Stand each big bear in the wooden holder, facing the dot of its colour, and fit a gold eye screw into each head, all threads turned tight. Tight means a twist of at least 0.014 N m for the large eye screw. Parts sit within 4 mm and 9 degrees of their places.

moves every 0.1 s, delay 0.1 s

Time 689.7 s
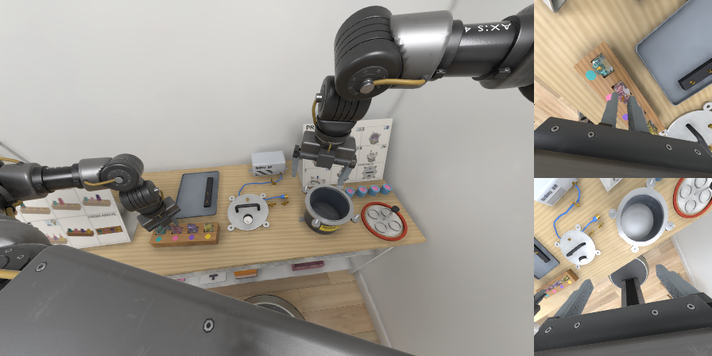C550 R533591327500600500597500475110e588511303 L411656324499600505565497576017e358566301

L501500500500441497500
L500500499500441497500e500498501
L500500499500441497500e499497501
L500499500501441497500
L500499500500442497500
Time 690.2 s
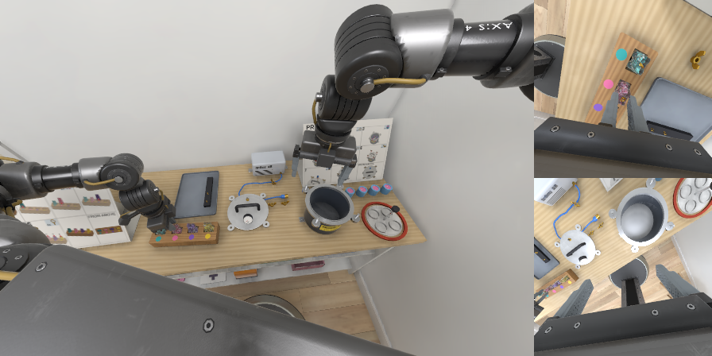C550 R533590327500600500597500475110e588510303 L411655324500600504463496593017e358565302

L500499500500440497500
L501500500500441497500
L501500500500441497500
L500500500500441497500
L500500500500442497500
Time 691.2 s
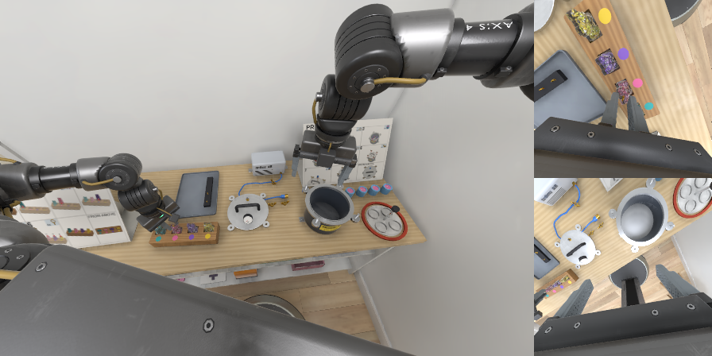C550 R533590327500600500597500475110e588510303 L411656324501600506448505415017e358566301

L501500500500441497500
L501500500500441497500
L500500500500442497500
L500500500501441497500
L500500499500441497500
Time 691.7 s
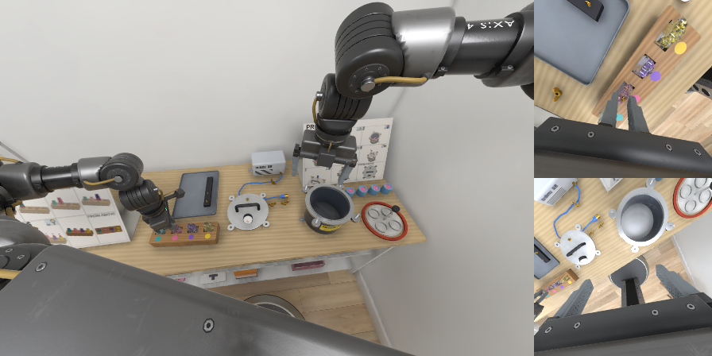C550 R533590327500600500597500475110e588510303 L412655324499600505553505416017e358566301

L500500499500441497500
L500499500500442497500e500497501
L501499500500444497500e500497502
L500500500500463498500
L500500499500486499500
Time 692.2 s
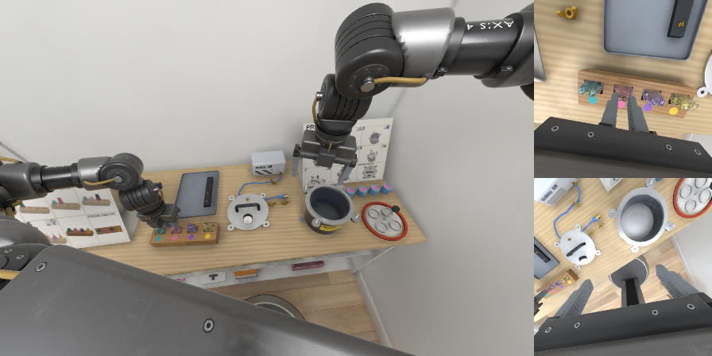C550 R533590327500600500597500475110e588510303 L412655324499600505600501498017e358566301

hold
hold
L500500500500501500483
hold
L501499500
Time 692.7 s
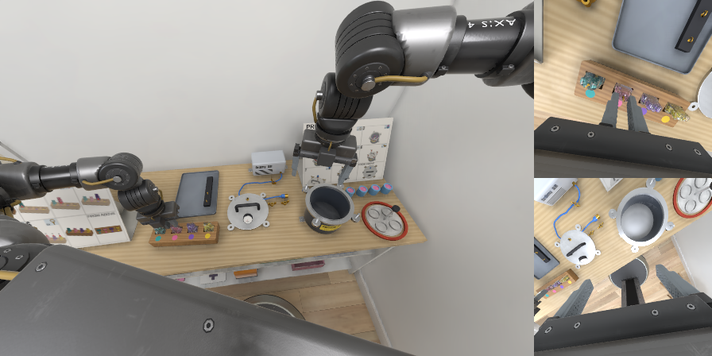C550 R533589327500600500597500475110e588510302 L411655324499600505598500520009e358565301

hold
L500499500500502500500
L500499500500521502500
L500500500500543503500
L500500500500554503500
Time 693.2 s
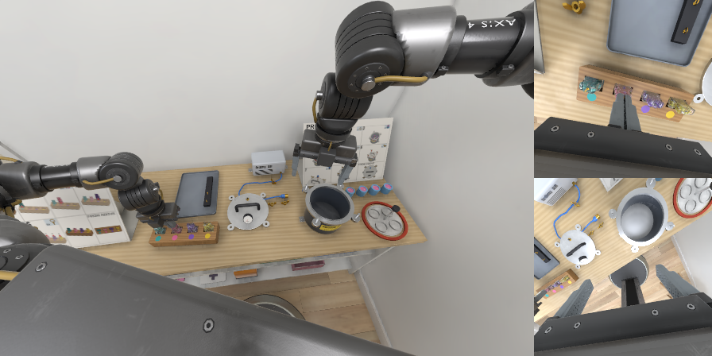C550 R533589327500600500597500475110e588510302 L412655324499600505600501499001e358566301

L500500500500556503500
L500500500500556503500
L500500500500557503500
L500500500500557503500e500496500
L500500500500556503500
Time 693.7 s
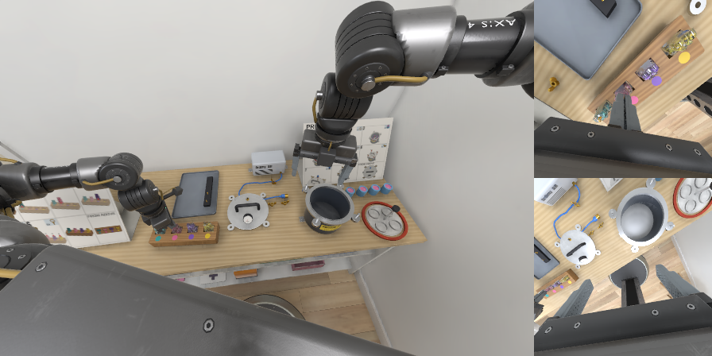C550 R533590327500600500597500475110e588510302 L412655323499600506548505413001e358566301

L500500500500557503500
L500500500500557503500
L500499500500556503500
L500499500500556503500
L501499500500557503500
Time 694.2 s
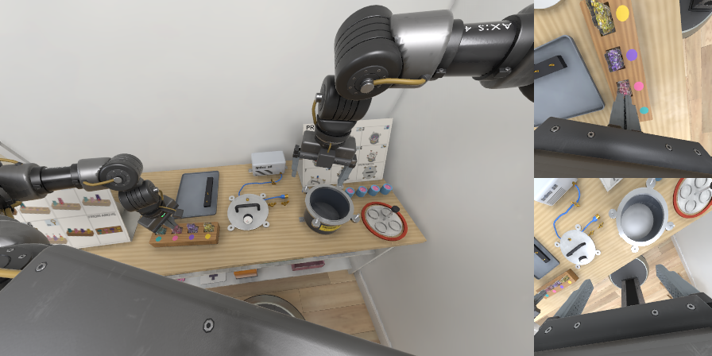C550 R533590327500600500597500475110e588510303 L411656324500600506448505415001e358566301

L501499500500555503500
L501500500500545502500
L500500500500532502500
L500499499500526502500
L500499499500525501500e500497501
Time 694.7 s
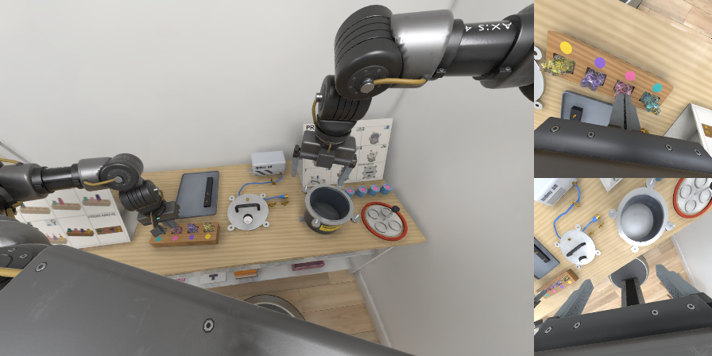C550 R533590327500600500597500475110e588510303 L411656324500600505402501481001e358567301

L500500500500525501500e499496501
L500500500500524501500
L500500499500524501500
L500500499500525501500
L500500500500525501500
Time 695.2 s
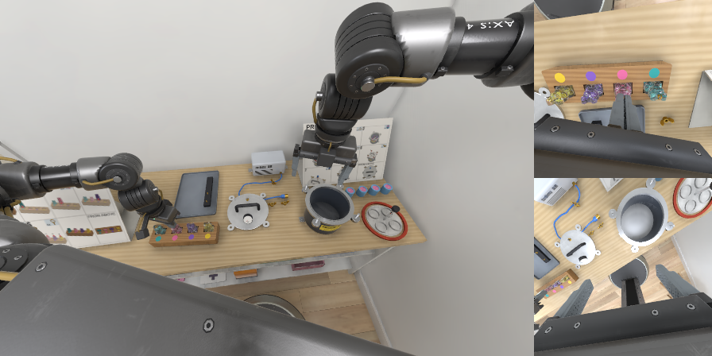C550 R533590327500600500597500475110e588510303 L411655324501600505404499527001e358565301

L500500500500496500500
hold
hold
L500500499500500500500
hold
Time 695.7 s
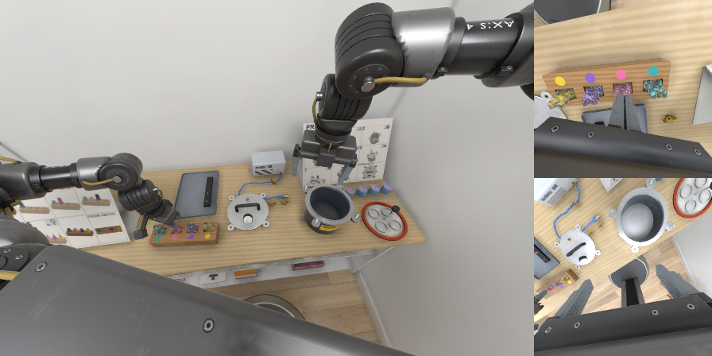C550 R533590327500600500597500475110e588510303 L411655324500600505404499528001e358565301

L500500500500500500516
hold
hold
hold
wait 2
L500494499
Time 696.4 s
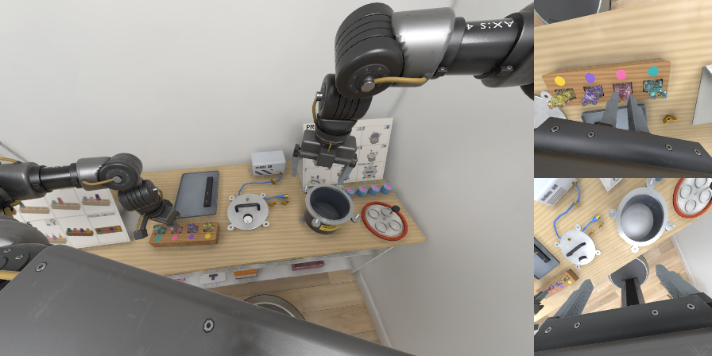C550 R533590327500600500597500475110e588510303 L411655324500600505404499528017e358565301

L500489500
L502484503501499498500
L504482509501497495500
L509485522502494492500
L513492535502491490500
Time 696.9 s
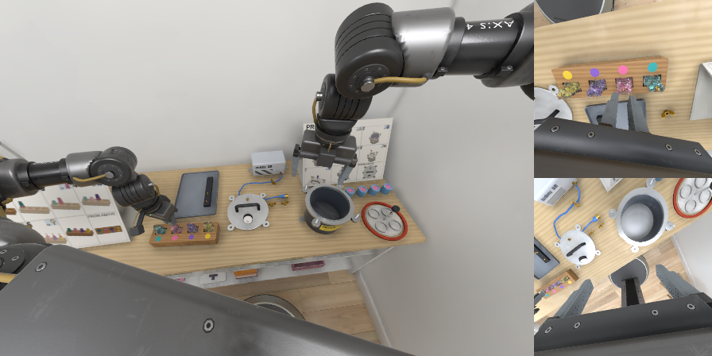C550 R533590327500600500597500475110e588510303 L412649325504600506403502526017e357562299

L517502545502489491500
L520511550501488493500
L522518552499486497500e527516534
L522521551498486500500
L520519548496487503500
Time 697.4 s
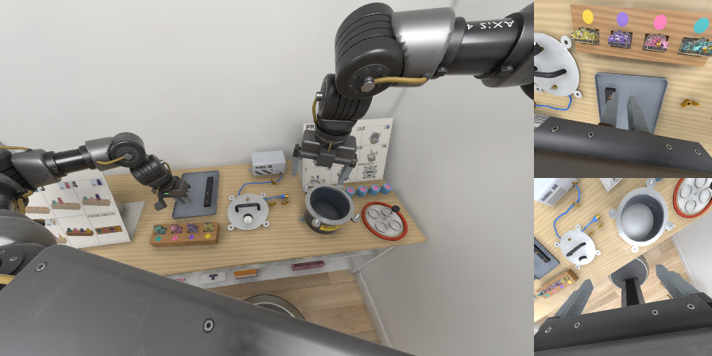C550 R533590327500600500597500475110e588510303 L421652349515598510401515505017e364567309

L517518541495488506500
L514516532495489507500e544507536
L511515523495491508500e540501530
L506512515496493507500e531499522
L503510508497495505500e521500514
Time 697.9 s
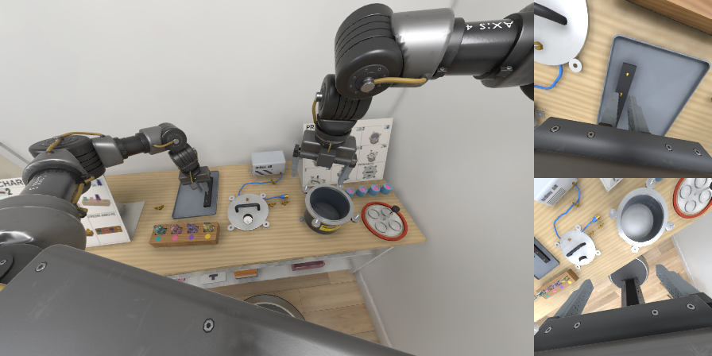C550 R533590327500600500597500475110e588510302 L430661369505600503402505483017e386572328

Le511499507
hold
hold
hold
L500500500
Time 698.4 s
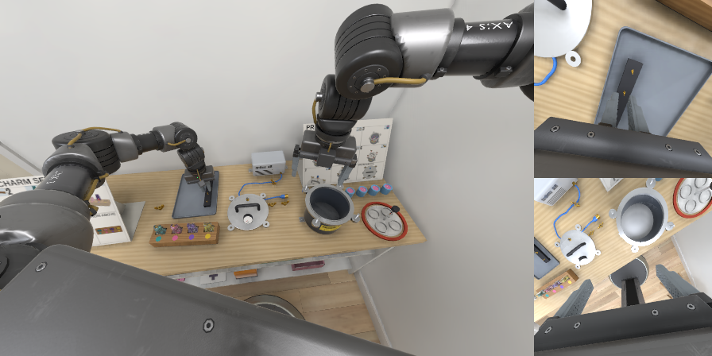C550 R533590327500600500597500475110e588510303 L431664371501600500402501479017e392572332

hold
hold
L499502500500499500500
L499505499
L499509499500499501500
L498510499500498501500
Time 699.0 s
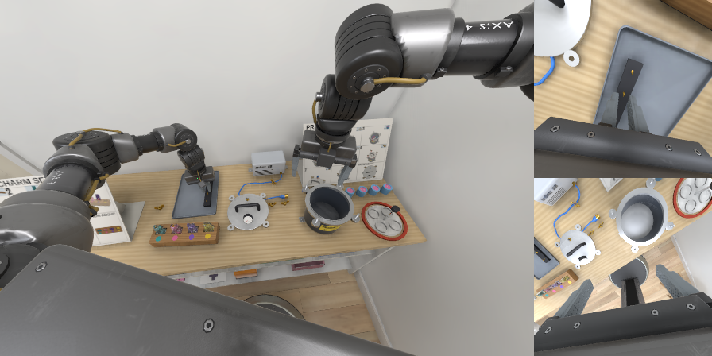C550 R533590327500600500597500475110e588510303 L430665371501600500402501478017e391573332

L498510499
L500508499
L500506499
L500503500
L500501500
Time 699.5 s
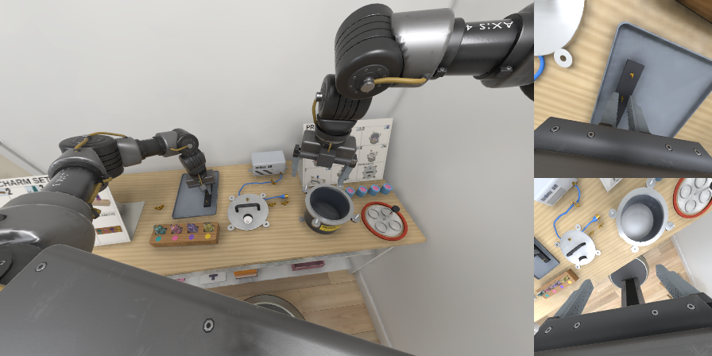C550 R533590327500600500597500475110e588510303 L429670371500600500403500476017e392575331

hold
hold
L500500500500500500483
hold
hold
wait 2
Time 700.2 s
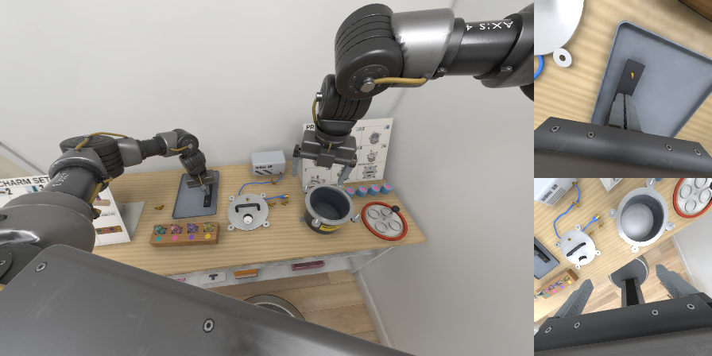C550 R533590327500600500597500475110e588510303 L429670371500600500403500477001e393575331

hold
L500495499
L500489498500499499500
L500482495501493497500
L500478489501484495500
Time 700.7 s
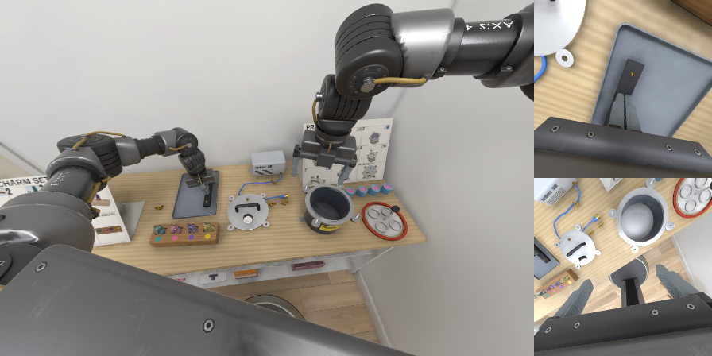C550 R533590327500600500597500475110e588510303 L429668370500600500403500476001e391574331

L499476478501476492500
L498476466501469491500
L497477457500465492500
L497478452498463494500
L497480450496464497500
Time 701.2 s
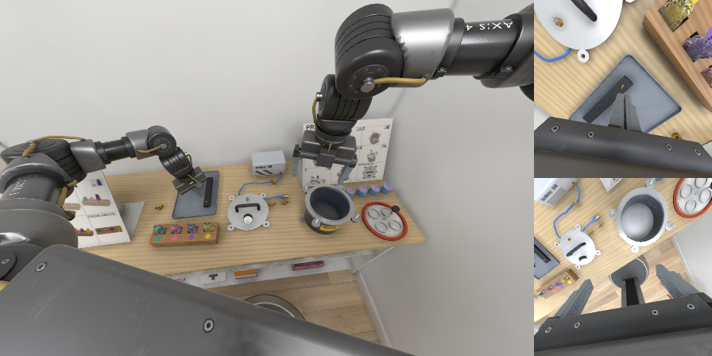C550 R533590327500600500597500475110e588510303 L429655357512599506425513435001e374570319

L497483451496466500500e483486485
L497489455496470502500e491484494
L497495461496475503500e498487501
L498502469497481504500e504493507
L498506476498485505500e509497511
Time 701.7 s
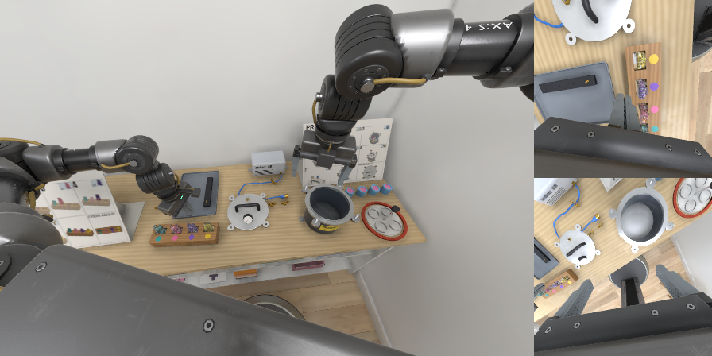C550 R533590327500600500597500475110e588510303 L427648332508599507475509404001e366564312

L499508484498488504500e510499511
L499507490499491503500e508500508
L499504495
hold
hold
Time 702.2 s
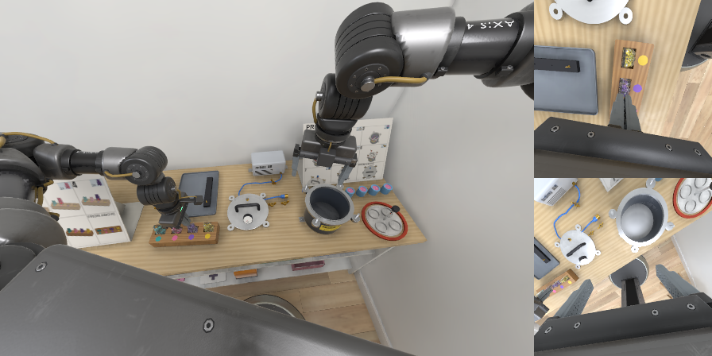C550 R533590327500600500597500475110e588510302 L426651324500600506494506400001e369563316

hold
hold
L501500500
L501501500
L501503500e503498503
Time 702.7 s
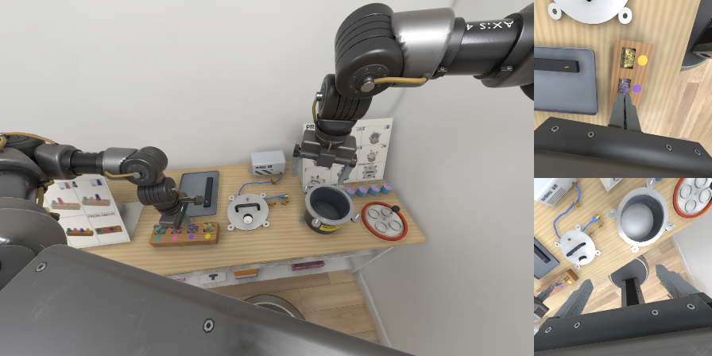C550 R533590327500600500597500475110e588510303 L427651324500600506494506400001e369563316

L500504500e503496503
L500503500e502497502
L500503500
L500505500
L499505500
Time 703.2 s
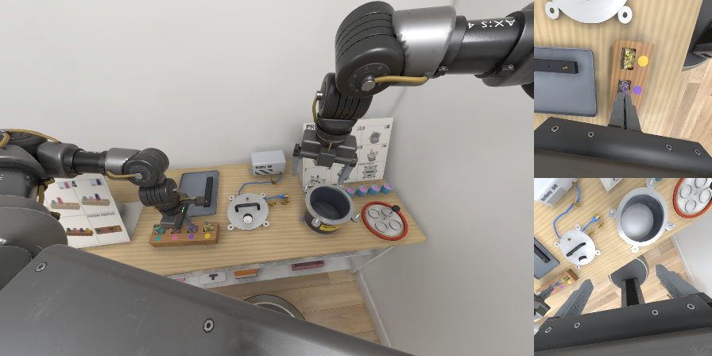C550 R533589327500600500597500475110e588510302 L427653324500600506494506400001e370562318

L499505500
L500504500
L500504500
L500500500
hold
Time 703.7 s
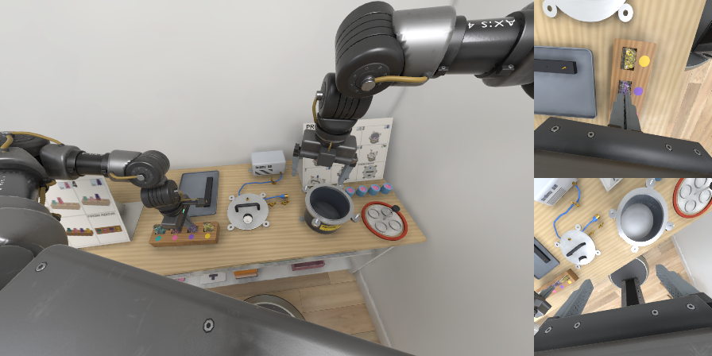C550 R533590327499600500597500475110e588510303 L426654324500600506494506400001e370563318

L500500500
hold
hold
hold
L501498500
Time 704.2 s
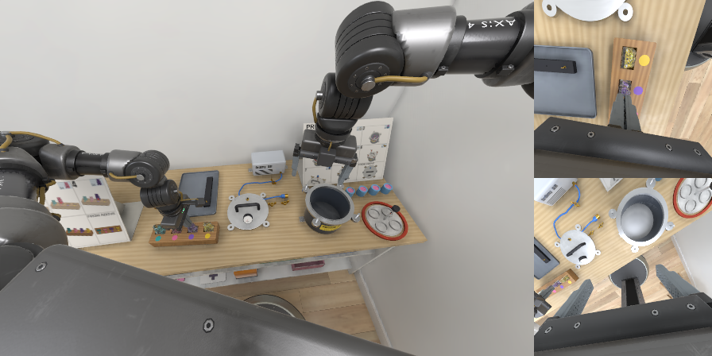C550 R533589327500600500597500475110e588510303 L426654324500600506494506400001e370563317

L501497500
L501497500500500500500
hold
hold
hold
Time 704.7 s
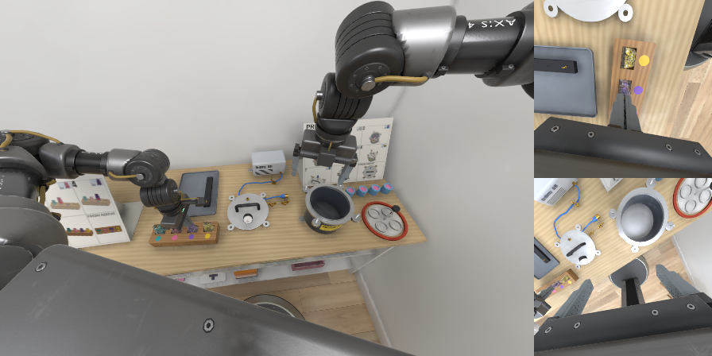C550 R533589327500600500597500475110e588510302 L427653324500600506494506400001e371562318

hold
L500502500500523501500
L500503500500546502500
L501503499500555503500
L501501499500555503500
L500501499499556503500e501498501
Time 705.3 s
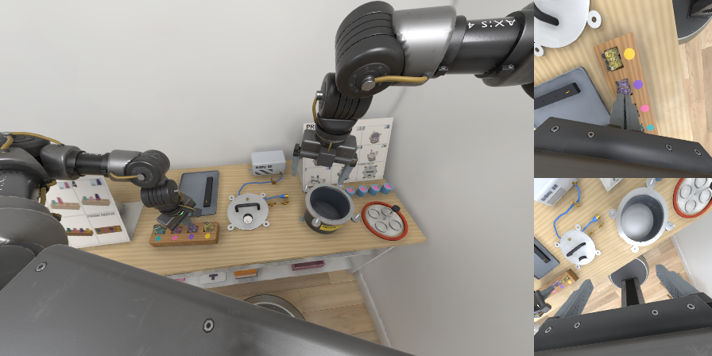C550 R533589327500600500597500475110e588510302 L427654324500600506443505418001e371563317

L500501499499556503500e501498501
L500501499500555503500e500499501
L500501499499556503500
L500501499499556503500
L500501499499555503500
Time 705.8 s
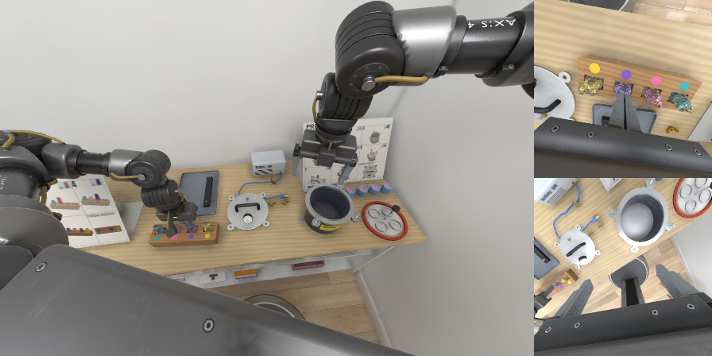C550 R533589327500600500597500475110e588510302 L426654324500600505400500508001e371563318

L499501499499556503500
L500501499499556503500e500498501
L500501499500556503500e501497501
L499501499500556503500e501499501
L499501500499555503500e500501500
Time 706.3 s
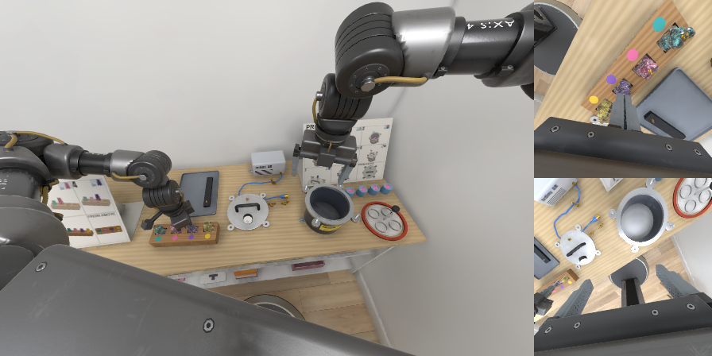C550 R533590327500600500597500475110e588510303 L427655325500600505457495590001e371563318

L499501500499556503500e500501500
L499501500500556503500e501500500
L499501500500556503500e501500500
L499501500500556504500
L499501500500552503500
